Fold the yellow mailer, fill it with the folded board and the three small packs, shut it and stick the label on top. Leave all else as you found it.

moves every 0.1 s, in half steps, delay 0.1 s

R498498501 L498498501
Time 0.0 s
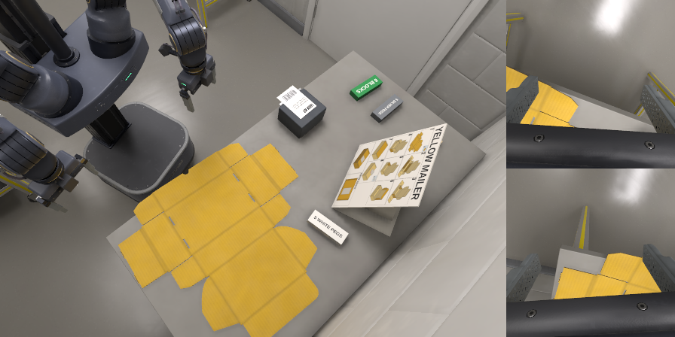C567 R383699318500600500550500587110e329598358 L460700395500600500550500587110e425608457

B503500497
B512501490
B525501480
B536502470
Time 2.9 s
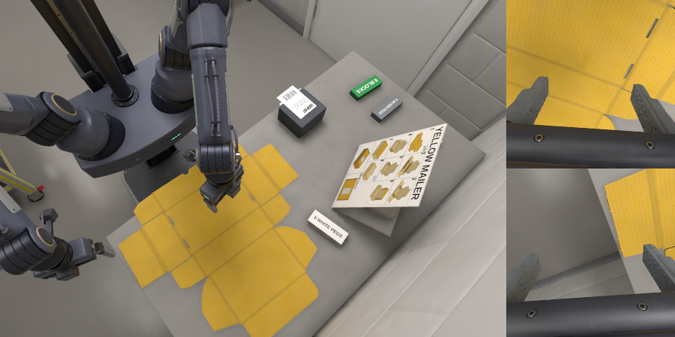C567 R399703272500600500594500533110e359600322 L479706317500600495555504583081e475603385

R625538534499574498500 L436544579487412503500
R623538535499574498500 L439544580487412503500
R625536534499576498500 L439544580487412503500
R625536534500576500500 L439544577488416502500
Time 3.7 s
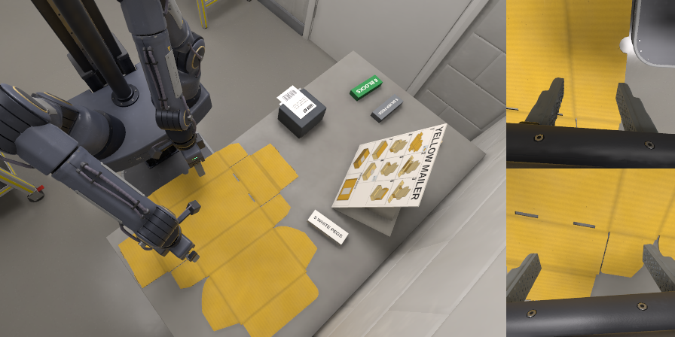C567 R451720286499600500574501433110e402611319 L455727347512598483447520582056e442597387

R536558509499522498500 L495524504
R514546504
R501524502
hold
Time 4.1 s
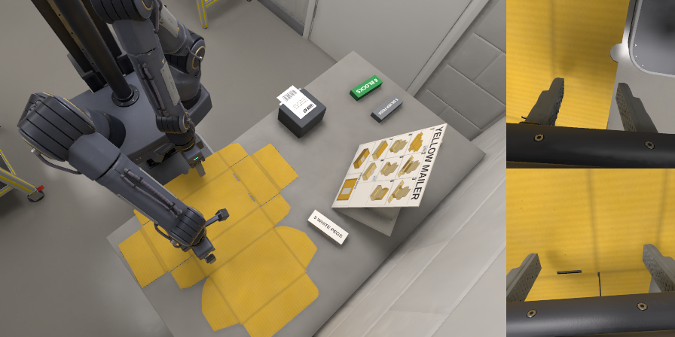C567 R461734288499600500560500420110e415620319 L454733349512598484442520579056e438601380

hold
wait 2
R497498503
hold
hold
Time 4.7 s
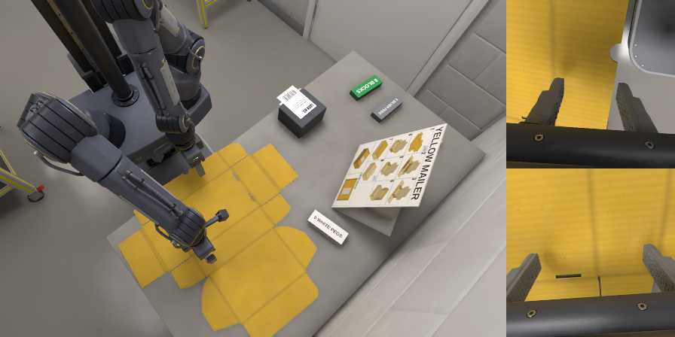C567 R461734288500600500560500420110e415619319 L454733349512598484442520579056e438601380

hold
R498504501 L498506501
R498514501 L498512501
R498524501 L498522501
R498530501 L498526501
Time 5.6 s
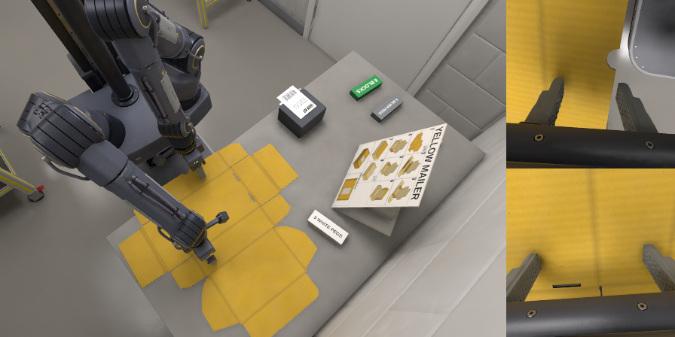C567 R461739288500600500560500420110e417622317 L453739349512598484442520579056e437606372

hold
hold
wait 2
L500496503
L500496503499498498500
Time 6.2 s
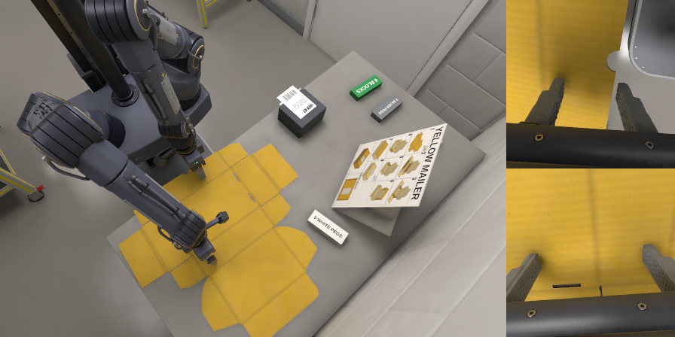C567 R461739288500600500560500420110e417623317 L453740348512598484442520579056e437606372

hold
L500500500500500500500
hold
hold
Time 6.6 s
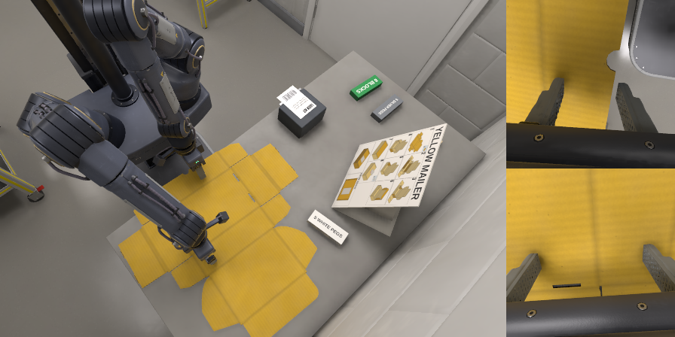C567 R461739288500600500560500420110e417623317 L453739348512598483442521578056e436606372

L502498499
R498516504 L503498495
L505498496
L502498499
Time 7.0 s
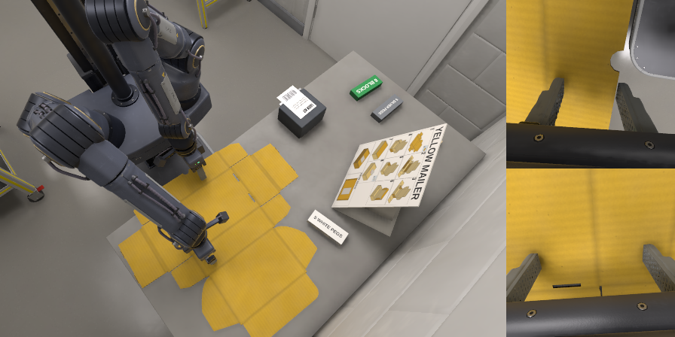C567 R461739288500600500560500420110e417623317 L454739348512598483442521579056e437606372

L500496500
L500492500
L500486500
L502484499
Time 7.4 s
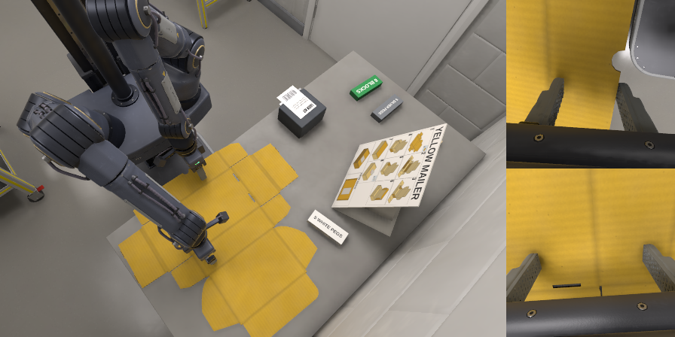C567 R461739288500600500560500420110e417623317 L454738348512598484442521579056e437605372

L503480497
L505476496
L505470493497500500500
L507466489496500498500
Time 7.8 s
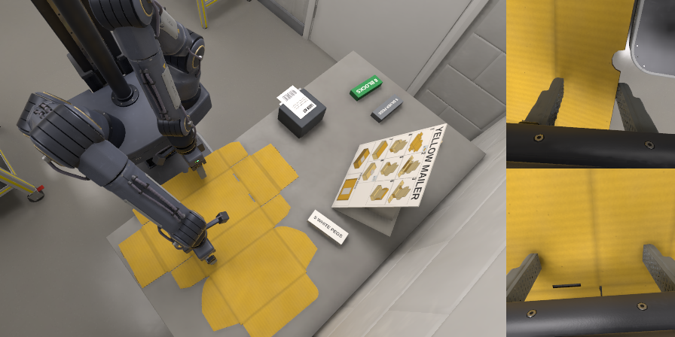C567 R461739288500600500560500420110e417623317 L455734347512598484442521579056e439602377

L508462485490500498500
L513462481489502499500
L516464476487502500500
L518466472484502500500
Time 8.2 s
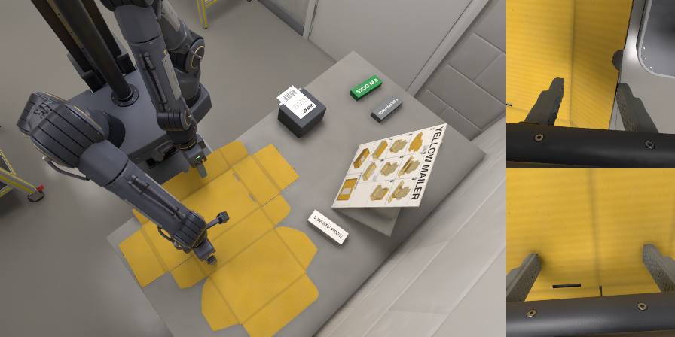C567 R461739288500600500559500419110e417623317 L457727345513597479443525578056e440598385

L520470468483502501500
L521474466483502501500
L525478464484502500500
L526482465484502500500
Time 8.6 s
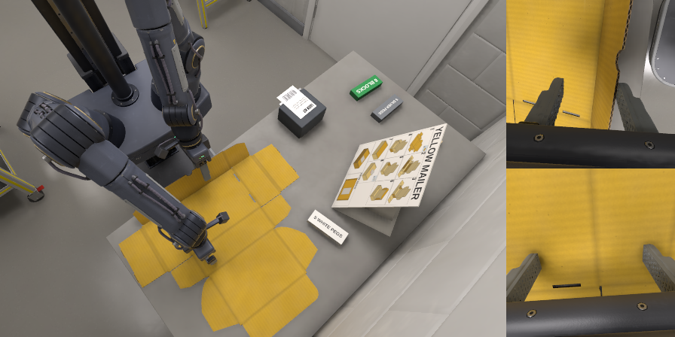C567 R461739288500600500559500419110e417623317 L461721339511594468444532576056e445595390

L526486465486504502500
L526490465486504502500
R497516503 L526496465484504500500
L524500467486504499500
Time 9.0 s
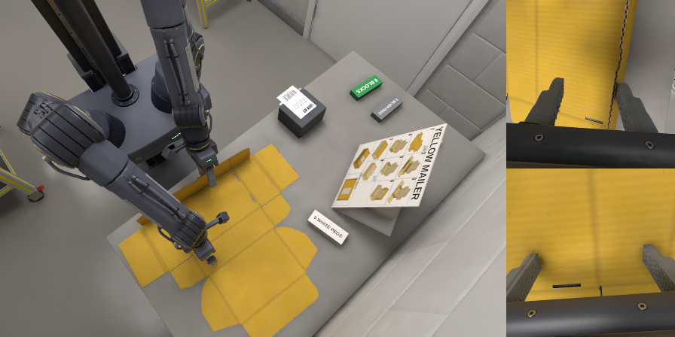C567 R461739288500600500559500419110e417623317 L466718332509591459445539574056e453595391

L524506467487502497500
L524510467489502496500
L521516469491500495500
L521522472492500494500
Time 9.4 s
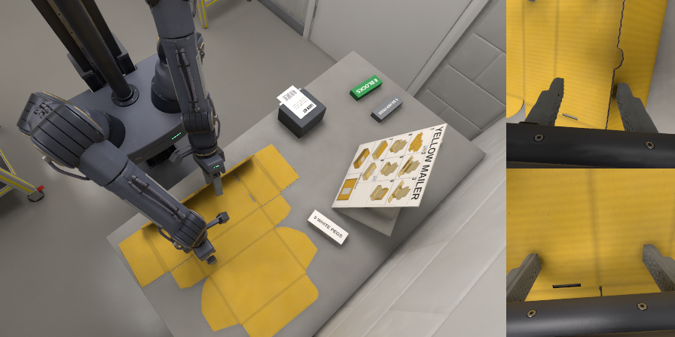C567 R461739288500600500559500419110e417623317 L471721325510587451447546571056e458599385

L516528476492500494500e486524449
L514528483e487524453
L508520491e493516470
Le496512480
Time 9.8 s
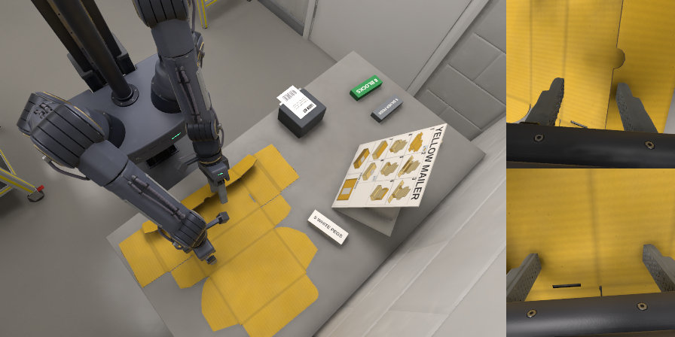C567 R461739288500600500559500419110e417623317 L474724321512585449448549570055e456602378

L503512497499500498500
hold
hold
L502508499
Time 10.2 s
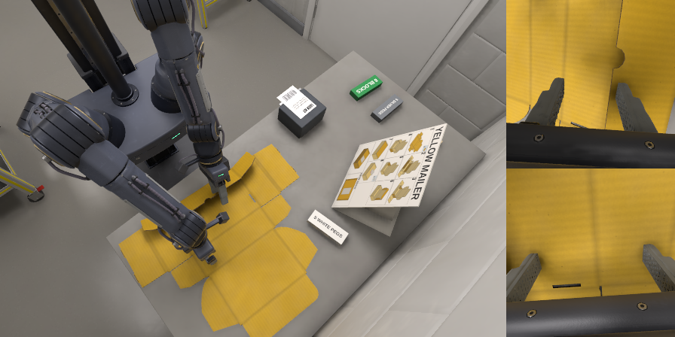C567 R461739288500600500559500419110e417623317 L474725321512585448448550570055e456602377

hold
hold
hold
hold
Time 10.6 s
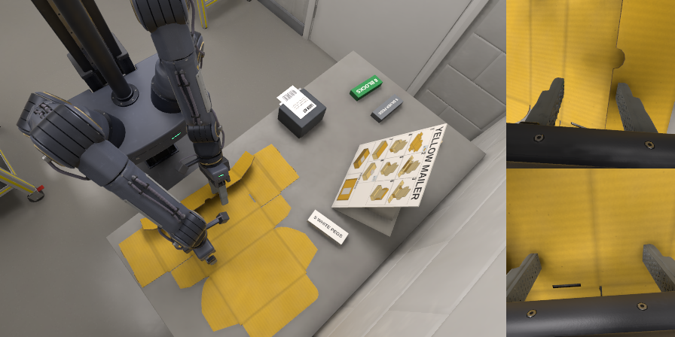C567 R461739288500600500559500419110e417623317 L474725321512585448448550570055e456602377

hold
hold
L493500511503500500500
L484492524504500502500
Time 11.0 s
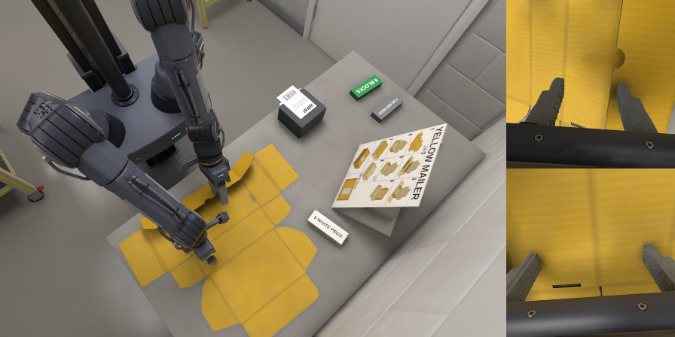C567 R461739288500600500559500419110e417623317 L474725321512585448448550570055e456602377

L471482543511500504500
R497514503500498500460 L462472558518498506500
R494498502500498500460 L465462561521496503500
R492474499500498500460 L476456559521496501504
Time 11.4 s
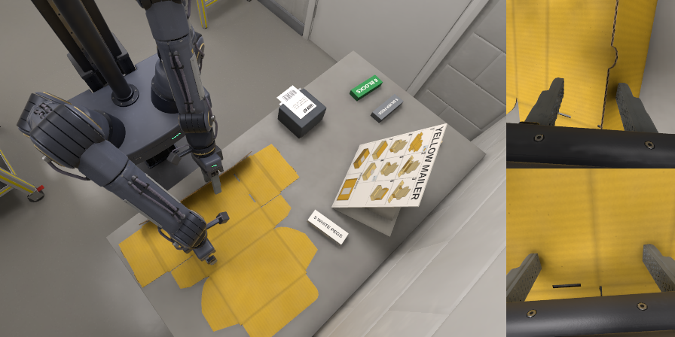C567 R461739288500600500559500419110e417623317 L468720330510590457446541574056e455598386

R486432493 L502456558524496498500
R481398493 L528464562530494496500
R469398500497500503464 L551482567536494493500
R453416513495500507500 L563500572542494491500
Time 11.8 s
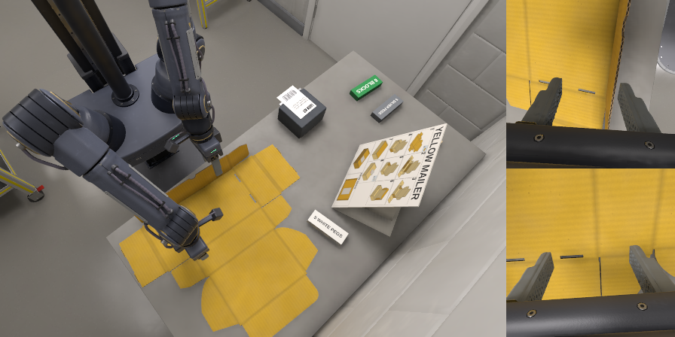C567 R458724287500600499560499420074e410615320 L471712342513596475444528578060e454593401

R429442533493502511500e445448538 L568508576545494491500
R407468551492502515500 L565512571542494491500
R394484563488502517500 L553520560535496492500
R392492567488500517500 L537530542525496495500
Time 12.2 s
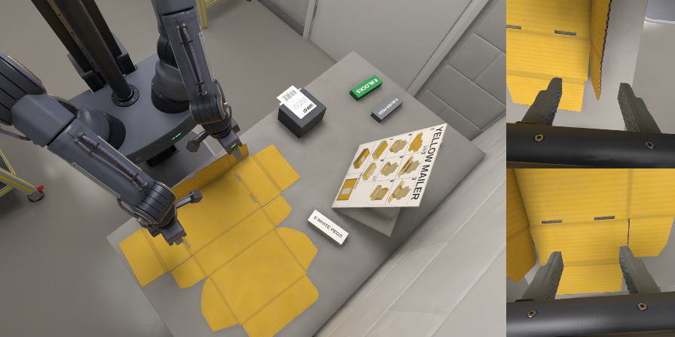C567 R441713295492600494559500419060e398603328 L485715358519598506442506581060e456594398

R393500566488500517500 L521540522515498496500
R404506557489500515500 L508544506
R432520541493502511500 L501536502
R460534523496502508500 L500524500
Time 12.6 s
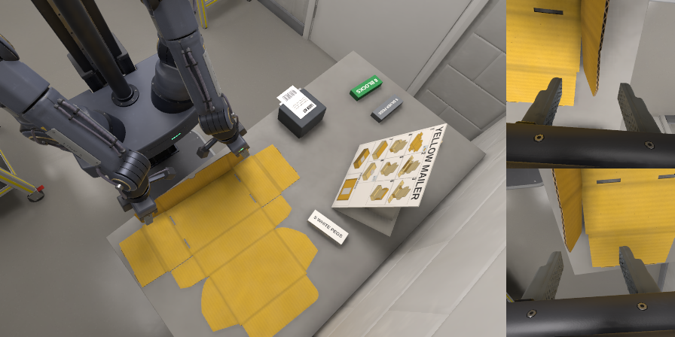C567 R420713307482597486559499419060e389596340 L489723361521596515441500581060e456598386

R482546510
R495548504 L500502500
R498538501
R500526500500500500460 L500500500500500500460
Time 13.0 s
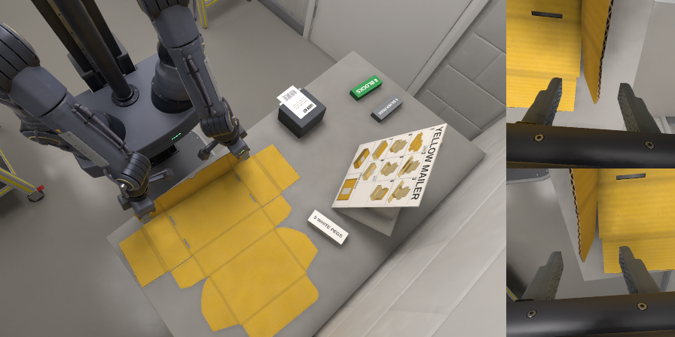C567 R417724309479597485559500419060e397599340 L489725361521597515441500581060e456599383

R507512489500500500460 L505500491500500500460
R513504481499500498460 L512500483500500500460
R510500487499500498460 L510498487
R503500497500500500460
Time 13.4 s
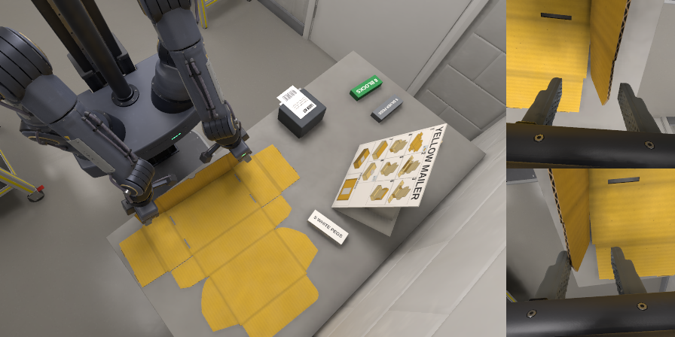C567 R419726306479597485559500419036e400601339 L491725359521597515441500581055e457600381

R500498503500500500472 L498498501500500500460
L498500501500500500466
hold
hold
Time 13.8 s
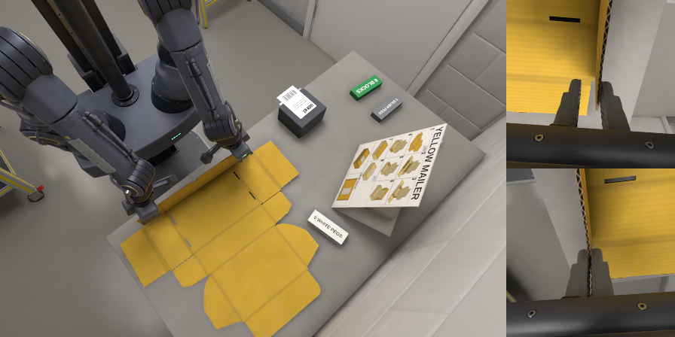C567 R419725307479597484559500419002e400601338 L491725359521597516441500581020e457600381

hold
hold
hold
hold
R500500500500496500500 L500498500500504500500
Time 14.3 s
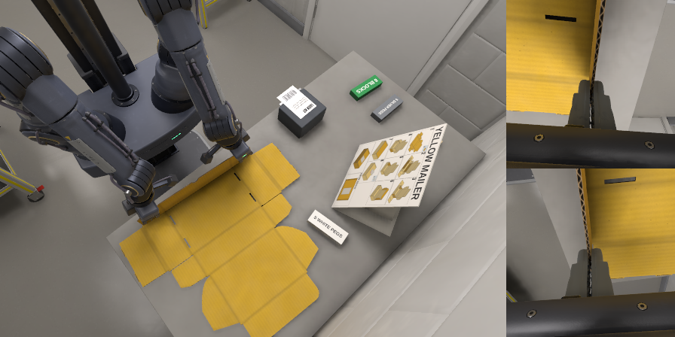C567 R419725307479597485559500419002e400601338 L491725358521597515441500581002e457600381

R505500493500476500500 L505498493500524500500
R514500486500452500500 L507498484500546500500
R523500481500430500500 L509500474500570500500
R531500482500412500500 L509500464500588500500
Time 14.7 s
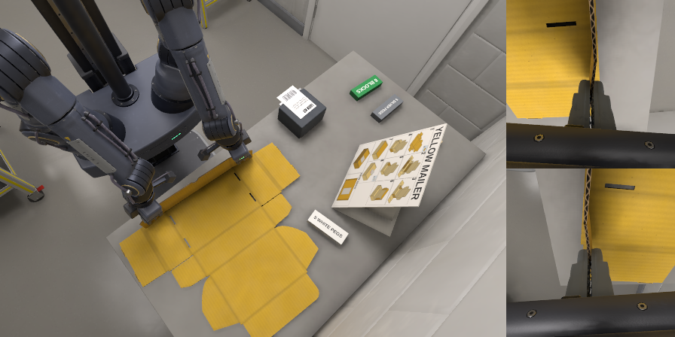C567 R421725304483597480576500435002e399601338 L492725356524597510461500592002e458600382

R538500486500402500500e477500472 L501498457500598500500
R540502492503398500500e473502465 L494498455500602500500
R544502500503396500500e475504464 L486498455498602501500
R545502510501396502500e472504461 L478498458497602500500
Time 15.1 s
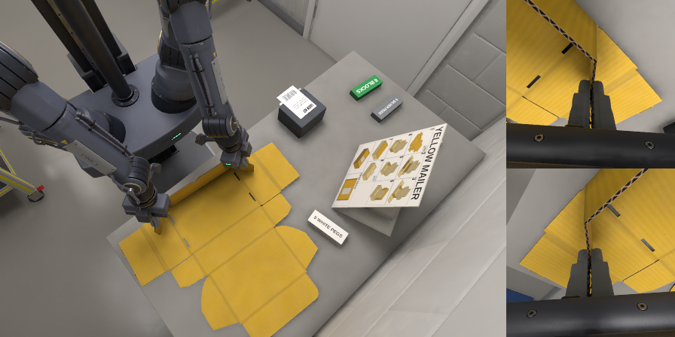C567 R430725301500596474600500501002e395600333 L492725347524597493533499594002e464599386

R541502518500394500500 L471498462497604500500
R537502526503396500500 L464498470496602501500
R530502533503398503500 L461498478496600501500
R524502538503398503500 L457496483496600501500
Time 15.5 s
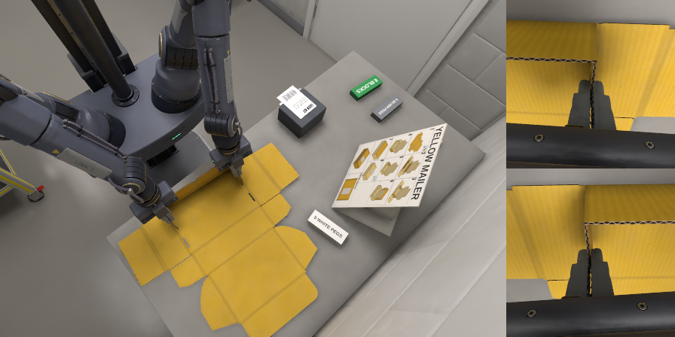C567 R439725305519596481571500571002e389601325 L486726340511597479589500545002e476601392

R516502541503400503500 L457494492494600499500
R508504540501408504500 L460496499494592499500
R501504538501418504500 L464496507496582501500
R494506531501434504500 L471496509497568503500
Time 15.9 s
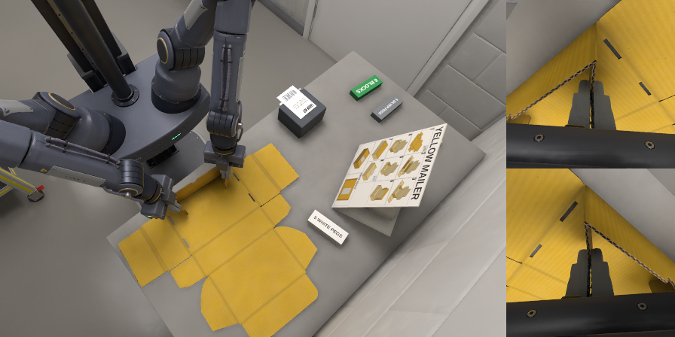C567 R443725314528596500500500600002e378607310 L476726339493597477595500470002e493607399

R491506523499450506500 L479496509497550503500
R491506518499464506500 L484496508496536501500
R493506511499480506500 L491496508497520503500
R495506507499492506500 L499494506498508501500
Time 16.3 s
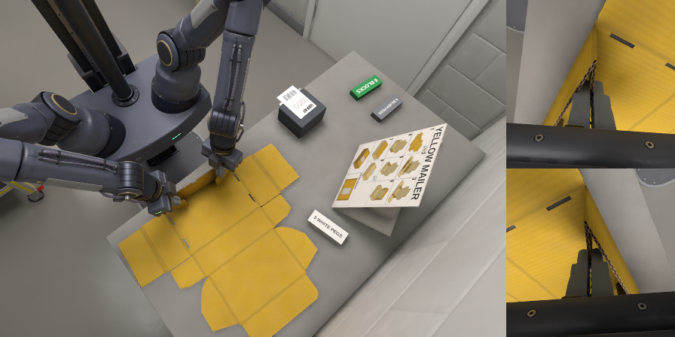C567 R443725318527596507474501596002e375610306 L473726340487597479584500445002e497610401

R498506504 L504494505
R498506504 L502496506
R498506504 L502496506
R498506504 L504496505
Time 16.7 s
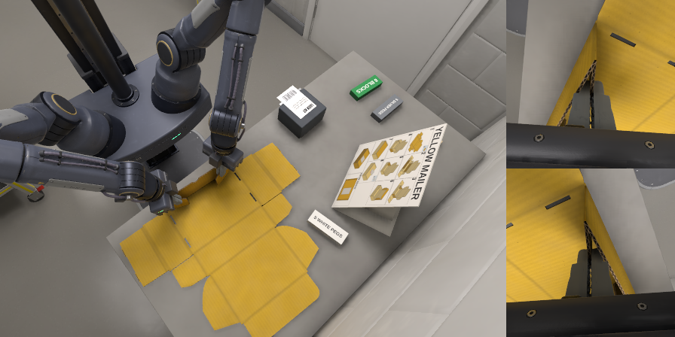C567 R444725319527596508472500596002e375611305 L474726341486597480583500444002e498610402

R500506503 L504496505
R500506503 L504494505
R500504503 L504494505
R497504503
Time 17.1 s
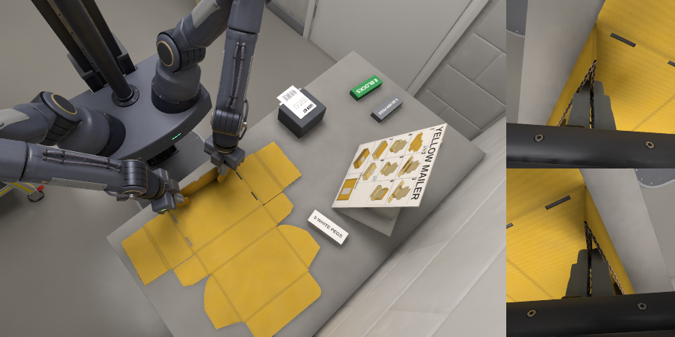C567 R445725319527596508472500596002e377611305 L475726342486597480583500444002e498610403

R496506501 L500496503
hold
hold
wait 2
R497504490499524506500 L507494496497476503500
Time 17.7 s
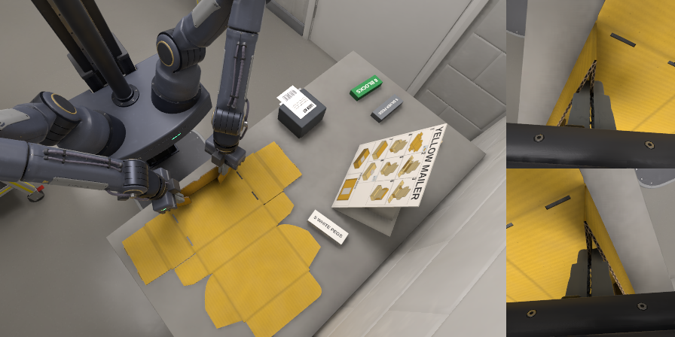C567 R445725320527596508472500596002e377611305 L475726342486597480583500444002e498610403

R498504478499550506500 L519494492497450503500
R494506468499574506500 L529494491497428500500
R489506459499592506528e542472553 L538494492497410500528
R481506459499600506500e546474558 L541496499497404500500
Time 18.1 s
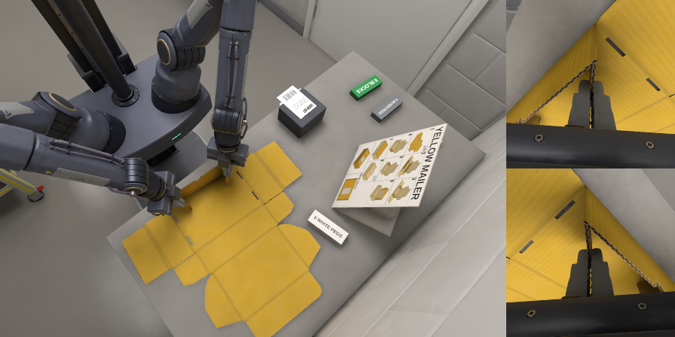C567 R445725313527596495520499598002e382606314 L481726340498597475600500491002e490605399

R475504461499600506540 L544496505497404500540
R473504468499586506540 L535496510497418500540
R480496475498566501535 L526494512499436498540e465488483
R487480485498538501500 L515480506500462500539e486490509
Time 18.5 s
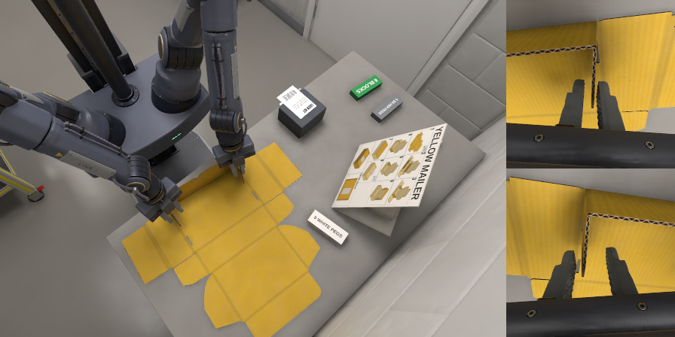C567 R441726307519597482570500571039e389603322 L489725341511597477589500545020e480601395

R498462488501514502500 L513462497
R505450472505504503500 L525450487504498505500
R507450450511502504500 L546450477509498508500
R507468421519502507500 L571468469516496516500
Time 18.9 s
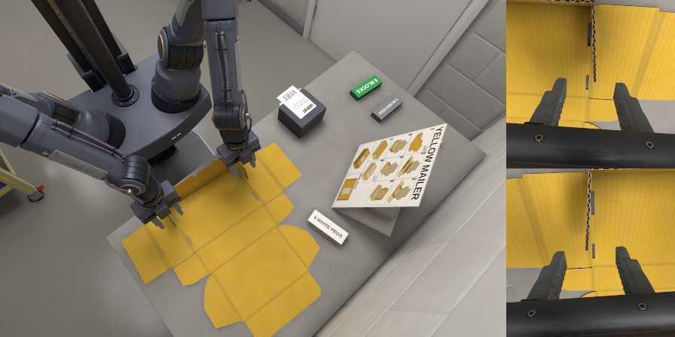C567 R441717301515597482578499562053e384601323 L494717340512597480583501555052e480600401

R505492400526504512500 L591492463518496522500
R511520394527504511500 L596522459518496522500
R516542406522504508500 L583542456514498517500
R520564424512502505500 L564562455509498511500
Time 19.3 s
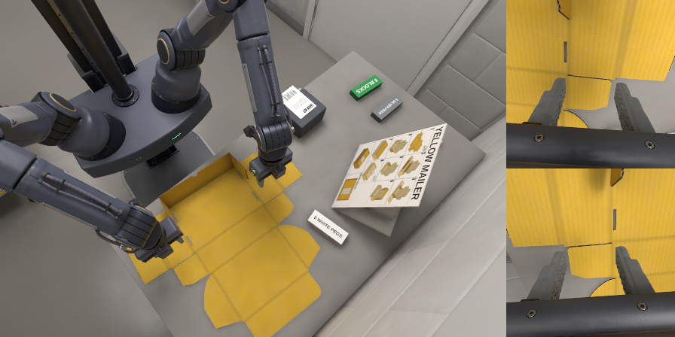C567 R444718281507600500580494560053e382609309 L513718331498600493581506558052e493608396

R524576441 L548576457
R523566462500500500500 L530566467500500500500
R515544477 L518544477
R508520491 L507520489
